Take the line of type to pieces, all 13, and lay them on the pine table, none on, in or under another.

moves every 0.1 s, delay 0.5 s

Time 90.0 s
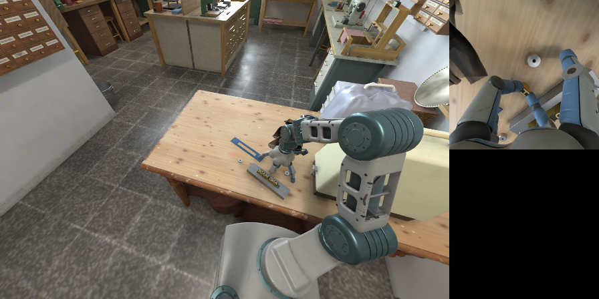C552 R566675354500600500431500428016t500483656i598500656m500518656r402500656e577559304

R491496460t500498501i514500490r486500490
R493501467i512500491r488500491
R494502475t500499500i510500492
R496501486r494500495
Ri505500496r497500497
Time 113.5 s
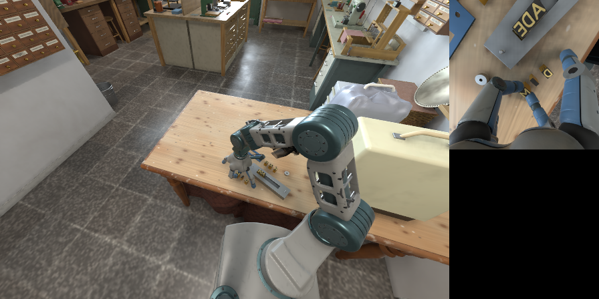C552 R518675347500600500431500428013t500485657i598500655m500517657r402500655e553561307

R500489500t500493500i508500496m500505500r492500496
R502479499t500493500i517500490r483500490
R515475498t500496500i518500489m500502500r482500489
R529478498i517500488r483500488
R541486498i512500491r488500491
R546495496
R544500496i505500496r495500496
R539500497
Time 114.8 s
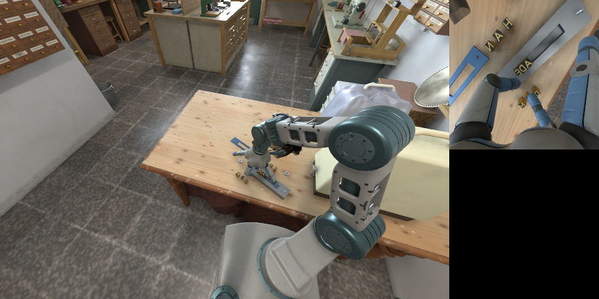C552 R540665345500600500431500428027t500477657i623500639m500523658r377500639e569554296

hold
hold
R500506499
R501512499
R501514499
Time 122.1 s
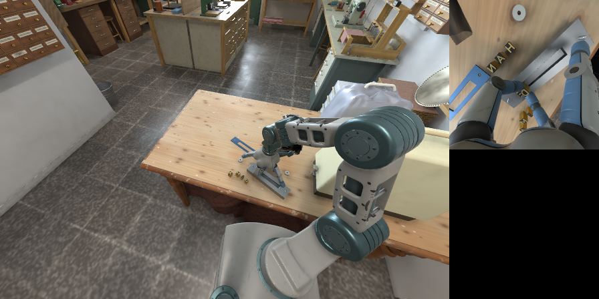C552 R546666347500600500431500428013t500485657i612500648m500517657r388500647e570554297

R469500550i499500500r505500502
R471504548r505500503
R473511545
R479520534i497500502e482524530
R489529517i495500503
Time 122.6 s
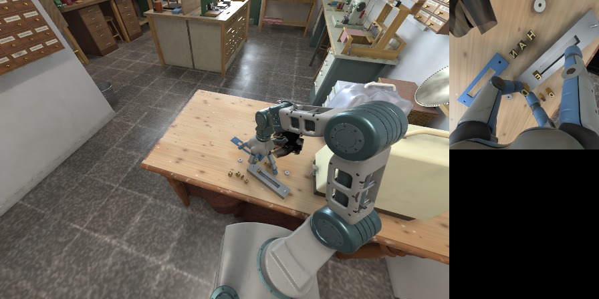C552 R536659363500600500431500428013t500485657i605500653m500517657r397500653e564557308

R498530504
R500525500i499500500r499500499
R500515500
R501506499i499500500r500500499
Ri497500501r501500500
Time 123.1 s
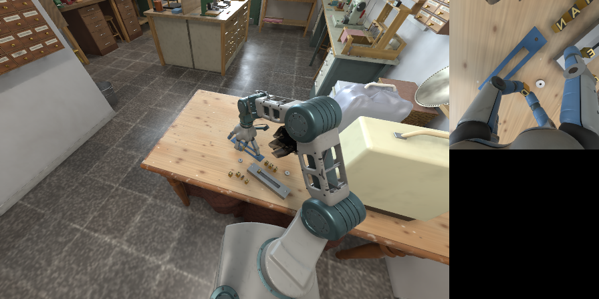C552 R524668382500600499431500428013t500485657i603500654m500517657r402500656e554569325

R500500500
hold
Rt500507497m500489495
Rt500502499i501500500m500496498
Rt500499500m500501500
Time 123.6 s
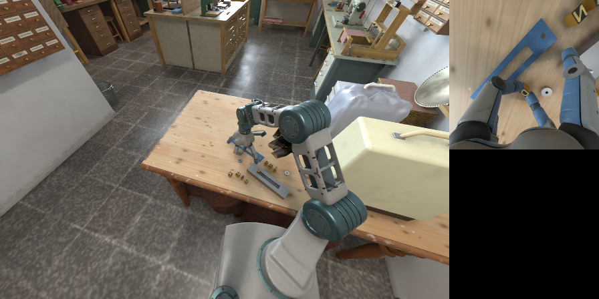C552 R524675382500600500431500428013t500485657i599500655m500517657r402500655e553572327

Rt500497500m500503500
R500498500t500495500m500505500
R500487500t500496500
R502475497t500497500i506500497r494500497
R510474482t500498500i514500492r486500492
R520480466i515500491r485500491
R526489456t500498500i513500491r486500491
R528496453i508500494r489500492
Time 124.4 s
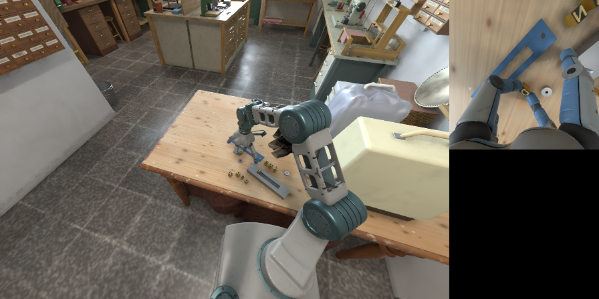C552 R524673382500600500431500428022t500480657i599500655m500521657r402500655e553571327

R526500454i506500495r491500494
R524500458t500500501i506500495r493500495
R519501466i505500495r494500495
R514502475i505500495
R507502487
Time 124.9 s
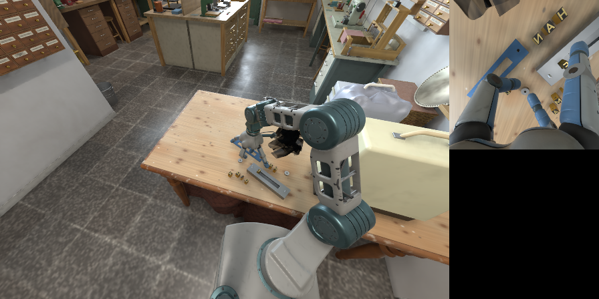C552 R534665365500600501431501428026t500477657i616500645m500522657r385500645e562560311

R503501496
R500500500
hold
hold
R501506500
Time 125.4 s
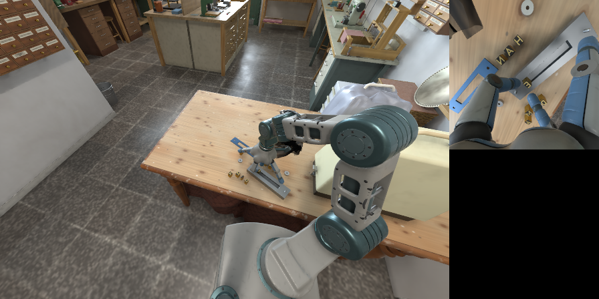C552 R543665350500600501431500428026t500477658i623500639m500522657r377500639e569555299

R502512499
R501513499
R501510499t500506500m500495500
R500507500
Rt500506499
R500501500t500505499m500495500
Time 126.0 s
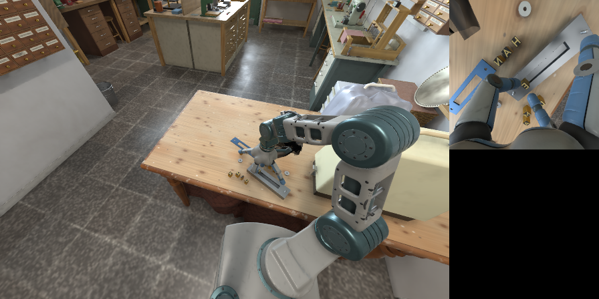C552 R543667349500600500431500428026t500477658i624500638m500522657r376500638e569556300

Rt500504500m500498500
Rt500504498i499500501m500494497
Rt500507496i497500503m500489494r503500503
Rt500509494i494500505m500484491r507500506
R500498500i493500505m500485492r507500506
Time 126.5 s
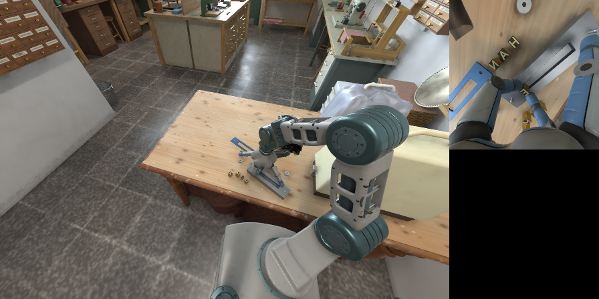C552 R544671349500600500431500428017t500483658i624500638m500518657r376500638e568557302

R500494500t500509496i493500505m500485492r507500506
R500489500i493500505r507500505
R500485500i494500505r507500505
R494483494i494500504r507500505
R483486484i493500504r507500505
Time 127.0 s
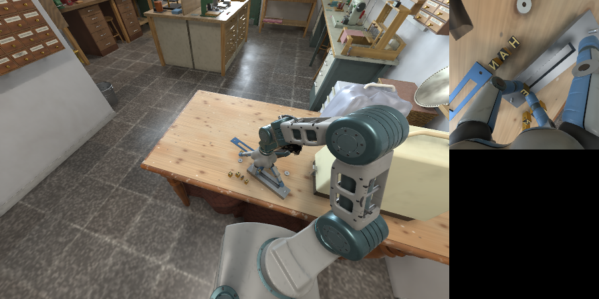C552 R544671349500600500431500428013t500485657i620500641m500517657r380500642e568557302

R470491489i493500504r507500504
R459496507i494500504r503500502
R454499525e473512525
R454500534i495500503r502500501e470516532
R457502536i494500503r501500500e470518533
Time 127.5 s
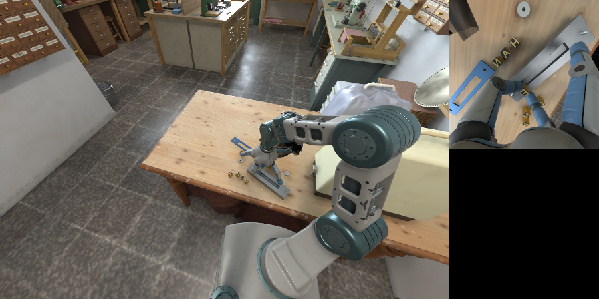C552 R542664347500600500430500428013t500485657i611500648m500517657r390500649e569554297

R458505536i494500503
R467514528r502500501
R480524516r504500502
R493528506
R499523502
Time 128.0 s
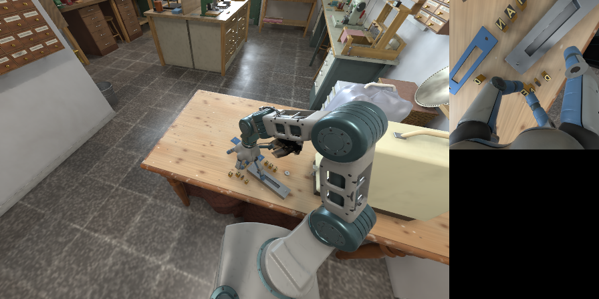C552 R520662356500600500431500428013t500485657i603500653m500517657r395500653e555559309

R501514500r503500501
hold
R500501500r503500501
hold
hold
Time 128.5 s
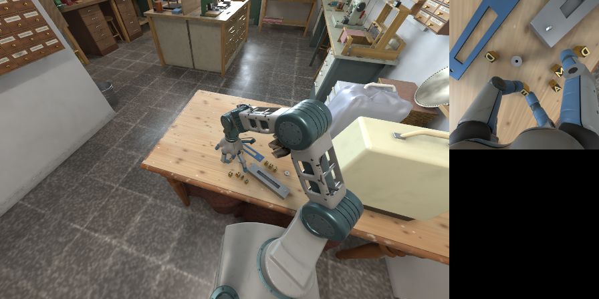C552 R509672365500600499431500428013t500485657i598500655m500517657r399500654e546567319

Rt500507497m500489495
Rt500502499m500496498
Rt500499500m500501500r499500500
R500498500t500497500m500503500
R500488500t500495500m500505500
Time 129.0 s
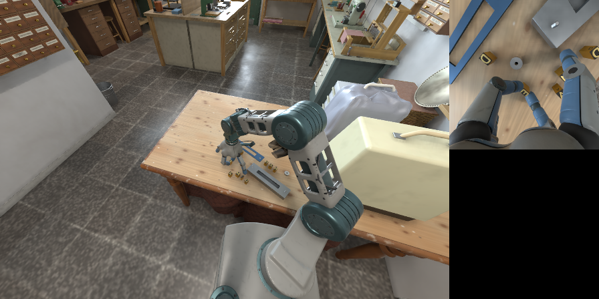C552 R509675366500600500431500428013t500485657i598500655m500517657r402500656e545568320

R501476500t500493500i512500493m500506500r488500493
R503463499t500495500i515500491m500503500r485500491
R506456498t500494500i519500488m500505500r485500491
R513454497t500484500i515500489m500515500r486500490
R520456495t500473500i511500492m500527500r488500491
R523462495t500465500i508500494m500536500r491500492
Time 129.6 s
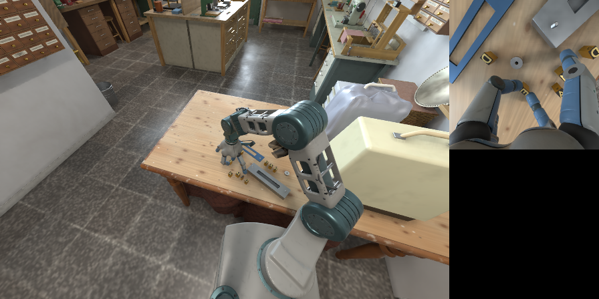C552 R509671366500600500431500428021t500481657i598500655m500521657r401500655e547566318

R522468495t500463500m500539500
R518476496t500462500m500540500
R514482496t500468500i501500499m500536499r499500499
R508490498t500479499m500524499
hold
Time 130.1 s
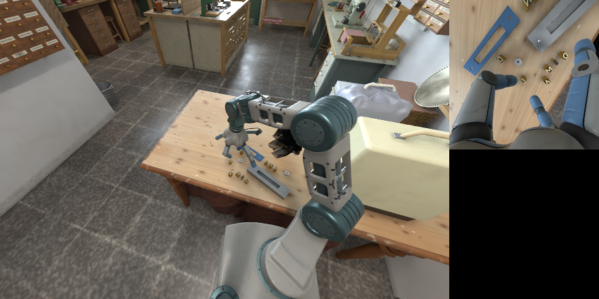C552 R515649364500600501431500428064t500457658i620500641m500540658r380500642e556557309

R500500500
hold
hold
hold
hold
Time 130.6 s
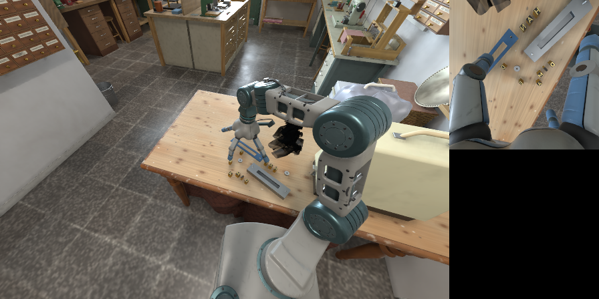C552 R522639362500600500431500428160t500408658i624500638m500592658r376500639e561554305

hold
hold
hold
hold
hold
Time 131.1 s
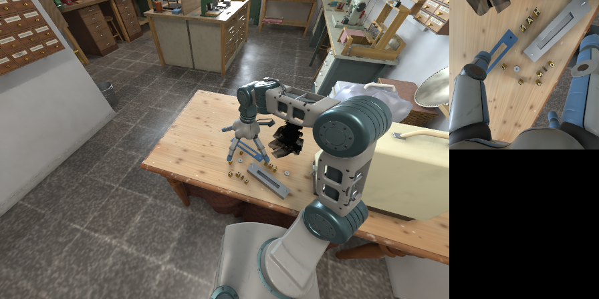C552 R522639362500600500431500428160t500407657i624500638m500594657r376500639e561554305

hold
hold
hold
hold
hold
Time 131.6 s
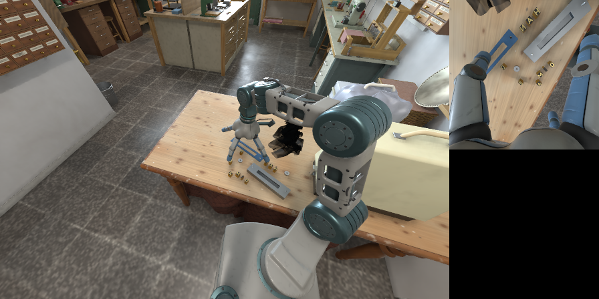C552 R522639362500600500431500428160t500407657i624500638m500594657r376500639e561554305

done
